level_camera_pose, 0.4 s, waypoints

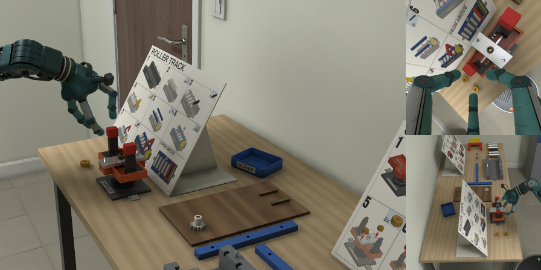R -246 493 1265, 34 92 21, -74 40 -54, 53, tips 0 -35 152, 30 17 152, -30 17 152. Base. Camera 646, 0 38 92, 100 -1 0
R439623566534592521426540446053t500500500i500500500m500500500 B500500500

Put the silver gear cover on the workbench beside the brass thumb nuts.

R449621554553579530432561459054m499500500
